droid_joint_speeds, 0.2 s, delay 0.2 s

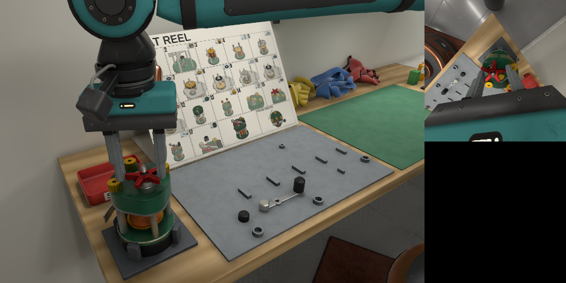R joints -25 20 73 0 87 94, 788 337 153, 0 1 -100, 93 36 1, 46. Camera 579 666 409, 26 -83 -49, -96 -29 -2

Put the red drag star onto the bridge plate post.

[0.00, -0.01, 0.01, -0.01, 0.01, 1.98, 0.64]
